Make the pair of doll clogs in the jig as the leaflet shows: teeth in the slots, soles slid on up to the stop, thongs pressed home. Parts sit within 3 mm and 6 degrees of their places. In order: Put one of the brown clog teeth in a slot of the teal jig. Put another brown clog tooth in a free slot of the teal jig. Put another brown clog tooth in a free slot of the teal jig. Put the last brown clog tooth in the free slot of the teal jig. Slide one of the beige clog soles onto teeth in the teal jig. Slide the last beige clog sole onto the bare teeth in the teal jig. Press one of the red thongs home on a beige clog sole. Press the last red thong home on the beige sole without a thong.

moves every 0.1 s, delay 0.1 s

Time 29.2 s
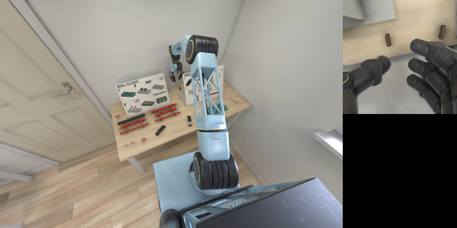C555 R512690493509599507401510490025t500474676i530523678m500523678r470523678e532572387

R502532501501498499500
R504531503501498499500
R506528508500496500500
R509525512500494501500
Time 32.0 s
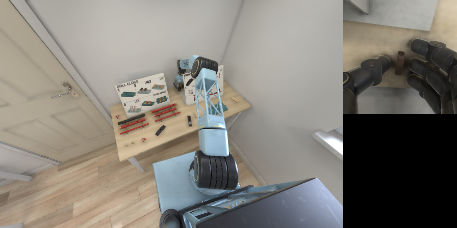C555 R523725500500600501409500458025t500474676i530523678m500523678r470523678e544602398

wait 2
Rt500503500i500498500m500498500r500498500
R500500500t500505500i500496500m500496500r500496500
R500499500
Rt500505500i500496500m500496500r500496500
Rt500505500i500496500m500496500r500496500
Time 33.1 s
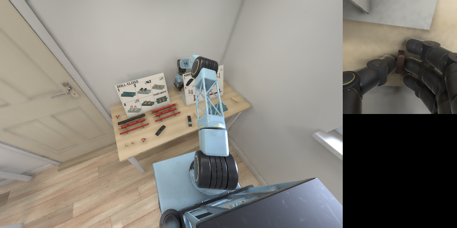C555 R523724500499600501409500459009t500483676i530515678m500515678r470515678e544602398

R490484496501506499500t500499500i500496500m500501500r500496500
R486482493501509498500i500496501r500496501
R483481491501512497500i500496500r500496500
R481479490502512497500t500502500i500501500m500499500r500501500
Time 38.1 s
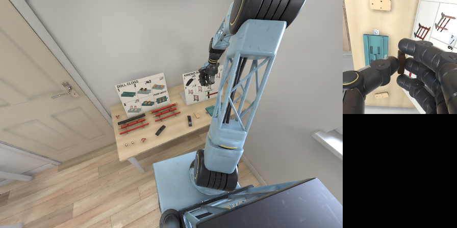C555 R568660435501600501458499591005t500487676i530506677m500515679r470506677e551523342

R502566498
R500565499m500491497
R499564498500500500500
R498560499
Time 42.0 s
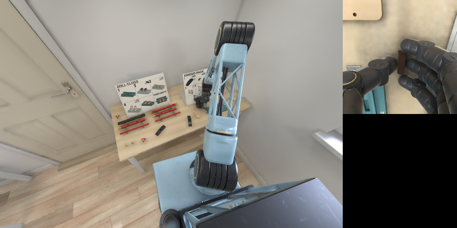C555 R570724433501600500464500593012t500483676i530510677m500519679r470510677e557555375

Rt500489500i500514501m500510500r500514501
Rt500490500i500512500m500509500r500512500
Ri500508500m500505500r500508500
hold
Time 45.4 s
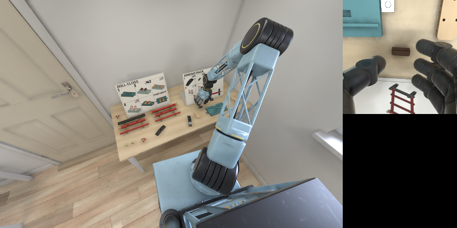C555 R570715434500600500407500464041t500467676i530531678m500531678r470531678e581553366

R500500500
hold
hold
R499506499
R498513498500501500500
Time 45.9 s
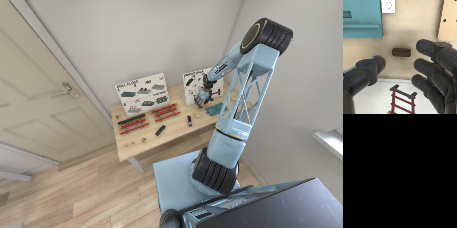C555 R571715434500600500407500464041t500467676i530531678m500531678r470531678e581553366

R497517498
R497516499
R498513499
R499509500
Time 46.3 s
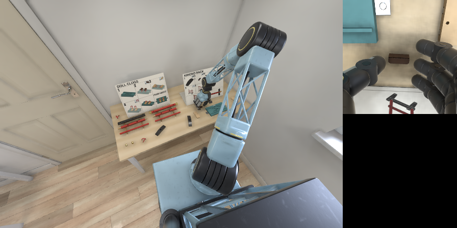C555 R570722433500600500406500465041t500467676i530531678m500531678r470531678e581556369

R500504500
hold
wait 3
Rt500504500i500497500m500497500r500497500
R501499500t500507500i500494500m500493500r500494500
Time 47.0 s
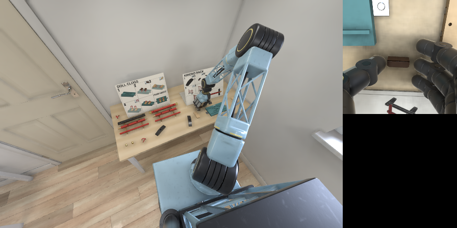C555 R569724433500600500406500465041t500467676i530531678m500531678r470531678e580558370

Ri500491500m500490500r500491500
Rt500505500i500496500m500495500r500496500
R500500501t500499500i500496500m500501500r500496500
Rt500503499i500501500m500498499r500501500
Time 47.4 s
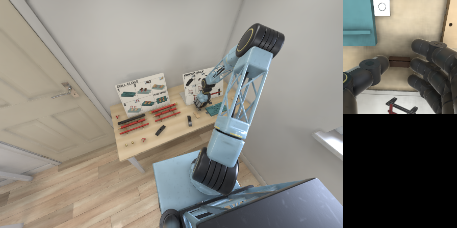C555 R570723433500600500406500465030t500472676i530524678m500525679r470524678e581558370

Rt500506498i500498500m500495499r500498500
Rt500510497i500497499m500493498r500497499
Rt500510497i500496499m500492498r500496499
Ri500497499m500491498r500497499
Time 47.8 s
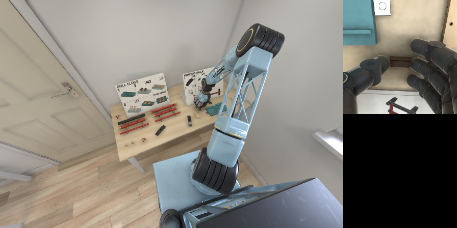C555 R570723434500600500406500465029t500474675i530522678m500526678r470522678e581558370

R500499500
R500498500m500490498
R500492500i500499500m500489497r500499500
R500485500
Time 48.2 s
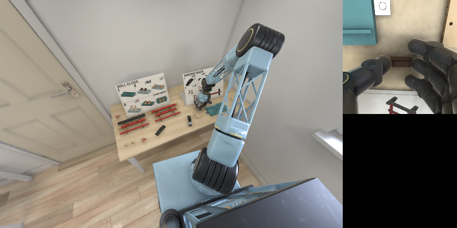C555 R570723434500600500406500465028t500476675i530519677m500527679r470519677e581558370

R503476500
R508471500
R522471502500499500500
R540479503500498500500
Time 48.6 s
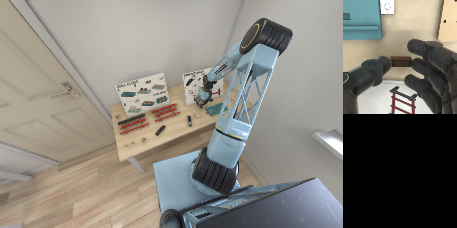C555 R571714434500600500406500465028t500476675i530519677m500527679r470519677e581552365

R554488503500497500500
R558496502499497501500
R556501501
R551503501500498500500
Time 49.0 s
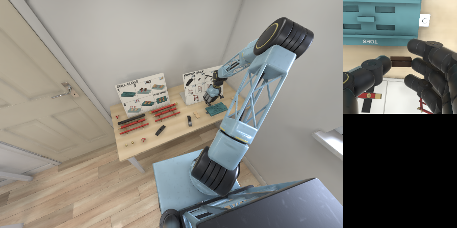C555 R591708435500600500408500461028t500476675i530519677m500527679r470519677e593552359

R543506501
R534510501
R524515500
R512517500
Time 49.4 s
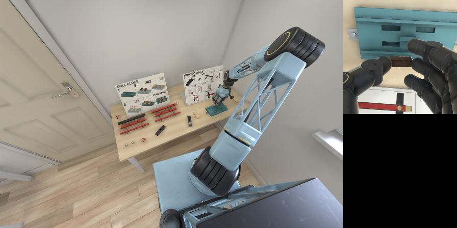C555 R610710435499600500409499459028t500476675i530519677m500527679r470519677e604557356

R504514500t500507498i500499500m500488496r500499500
R500510500
hold
R500501499
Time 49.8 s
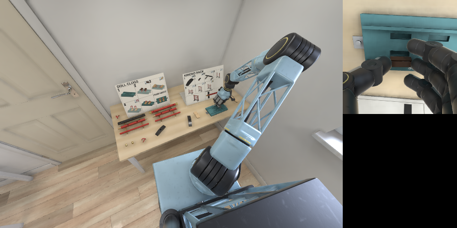C555 R613716435500600500409500459028t500475675i530518677m500527679r470518677e606562358

hold
R500500499500499500500t500507498i500499500m500496500r500499500
R500500500t500505499i500498500m500499501r500498500
R500500500500501500500t500495502i500503501m500505502r500503501
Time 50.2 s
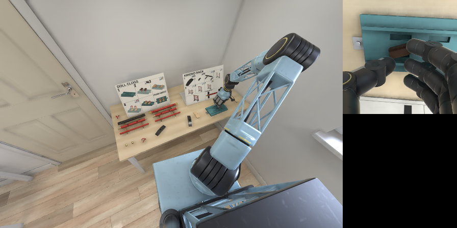C555 R613717435500600500409500459011t500482673i530518677m500516676r470518677e606562358

R500500500500501500500t500498502i500501501m500502501r500501501
Rt500502500i500499500m500499500r500499500
Rt500507498i500496499m500496499r500496499
hold
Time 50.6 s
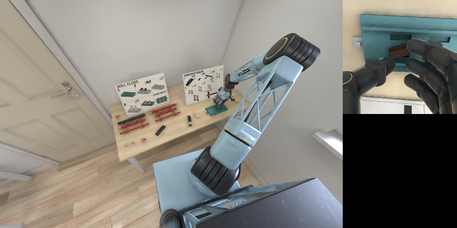C555 R613717435500600500409500459013t500482674i530518677m500518677r470518677e606562358

R501500500t500492502i500505501m500505501r500505501
R505500501t500486503i500510502m500509502r500510502
R510501501t500484502i500512501m500512501r500512501
R515501500t500486501i500512500m500512500r500512500
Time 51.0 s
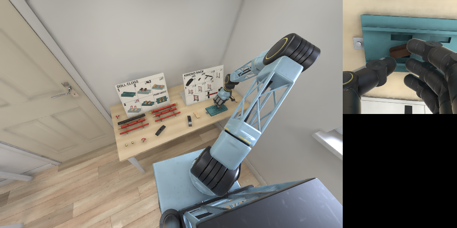C555 R614717435500600500409500459017t500480675i530520678m500520678r470520678e606562358

R517502500t500490500i500509500m500509500r500509500
R515501501
R511501502
R506502501
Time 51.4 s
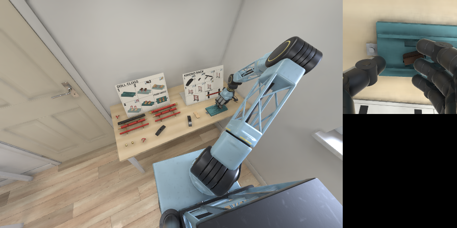C555 R620718436500600500409500459042t500466676i530532678m500532678r470532678e610564357

R502503501
hold
hold
R500500500
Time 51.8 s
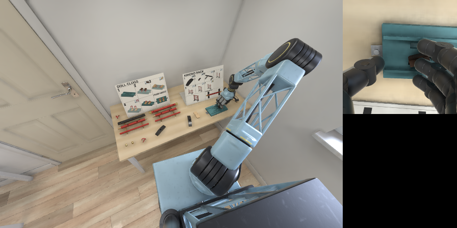C555 R622718436500600500409500459044t500465675i530533678m500532678r470533678e610565357

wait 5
R500501500
hold
hold
hold
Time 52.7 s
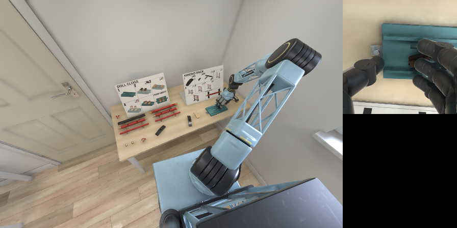C555 R622719436500600500409500459044t500465675i530533678m500532678r470533678e610566357

R500501500
R502501500
R504501501
R507501502
R509501503
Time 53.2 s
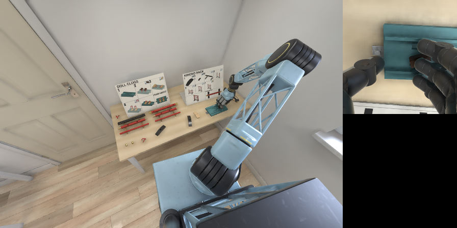C555 R623719436500600500409500459044t500465675i530533678m500533678r470533678e611566357

R511501503
R511501503
R510500503
R509500503
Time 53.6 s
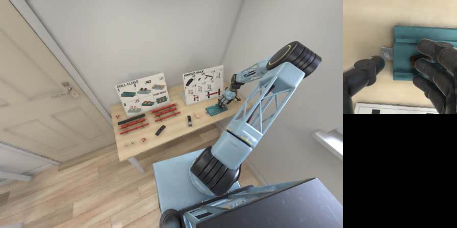C555 R627719438500600500409499459045t500465675i530533678m500533678r470533678e613568357

R508500502
R505501501
hold
R501500500
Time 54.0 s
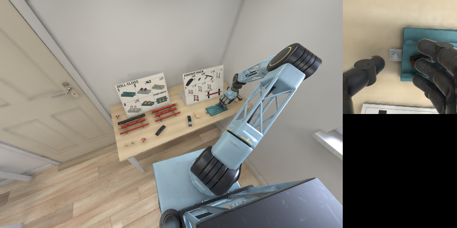C555 R630719438500600500409500459045t500465675i530533678m500533678r470533678e614570357

Rm500500501
hold
hold
R500497500
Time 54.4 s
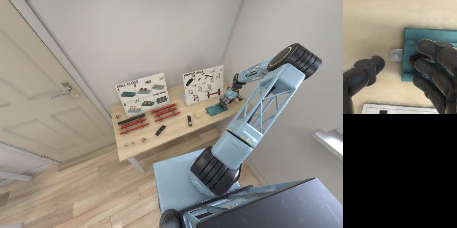C555 R630719439500600500409500459045t500465675i530533678m500533678r470533678e614570357

R500493500
R497486499500498499500
R495482498500495499500m500500499
R491481497500491500500
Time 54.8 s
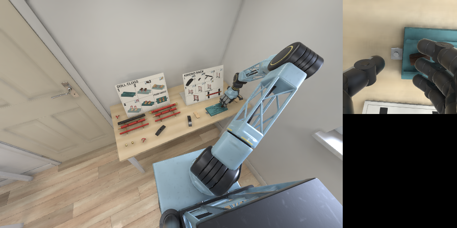C555 R630716438500600500409500459045t500465675i530533678m500533679r470533678e613567356

R489483495500489500500
R488487494500490500500
R489490495500492500500
R491493496500494500500
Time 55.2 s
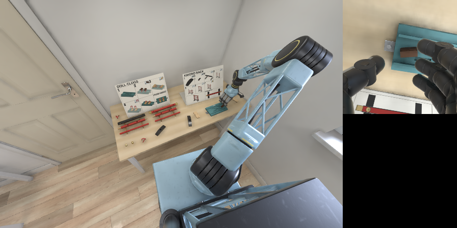C555 R626709437501600500416501446045t500465675i530533678m500533678r470533678e612561352

R494494498500496500500
R496496499
hold
R500500500
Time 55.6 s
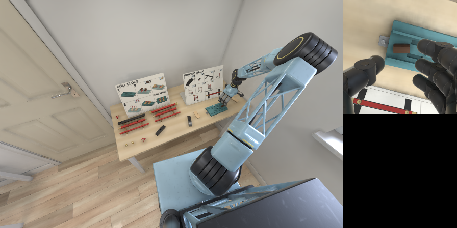C555 R623707435501600500419501441045t500465675i530533678m500533678r470533678e611559351

hold
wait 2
Rt500499501i500501500r500501500
Rt500491504i500513503m500508503r500513503
Rt500473506i500538503m500527505r500538503
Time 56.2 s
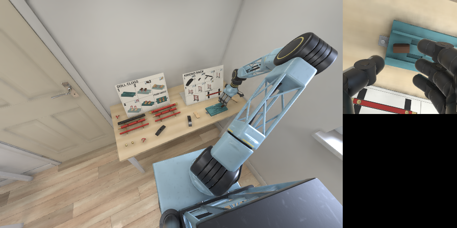C555 R623707435501600500419501441046t500464676i530534678m500533678r470534678e611559351

Rt500456503i500573489m500539503r500573489
Rt500452497i500567483m500546497r500567483
Rt500468495i500543482m500532495r500543482
Rt500483495i500517489r500517489
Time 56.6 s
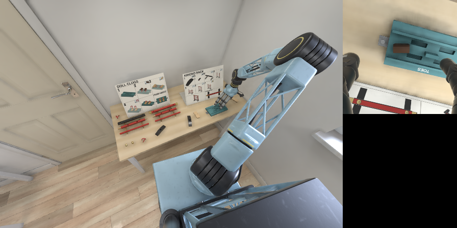C555 R623707435501600500419501441138t500419680i530607670m500580681r470607670e611559351

Rt500491496i500513490m500506498r500513490
Rt500495498i500509493r500509493
Rt500499499i500507495m500499500r500507495
R499500499501500501500t500504500m500495500
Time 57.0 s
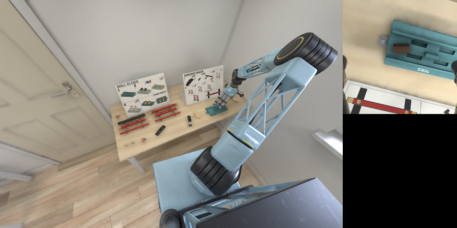C555 R623707435501600500419501441152t500408676i530623658m500590678r470623658e611559351

R498501499502499503500t500508500m500491500
R499502499504499507500t500510500m500490500
R499505499506498510500t500510499m500490499
R500506498507497513500t500509499m500490499
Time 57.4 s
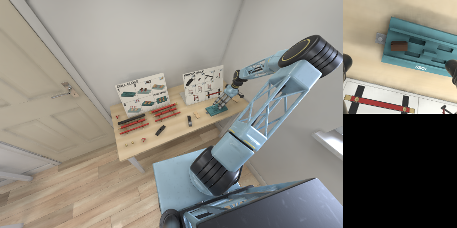C555 R622707435494600504420498440138t500418676i530625657m500579679r470625657e615560348

R500507498507497514500t500507500m500490500
R502511499506498510500t500506500m500490500
R502516499504499506500t500507500m500489500
R499514500t500507500m500489500
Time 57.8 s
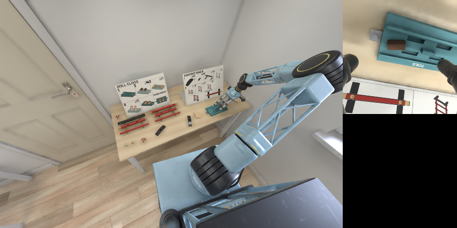C555 R622711435479597512423491437116t500426676i530625657m500566678r470625657e628568340

R500511499t500508499m500489500
R500505500t500508499m500489500
Rt500509500m500489500
Rt500509500m500489494
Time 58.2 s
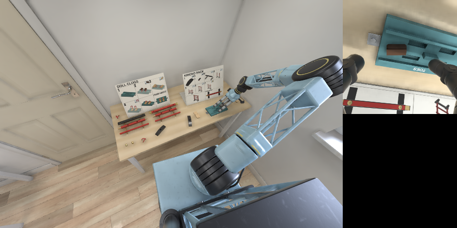C555 R622715435477597513423490437093t500436676i530625657m500552678r470625657e631572339

Rt500509500m500489489
Rt500509500m500489485
Rt500509500m500494491
Rt500510496m500496493
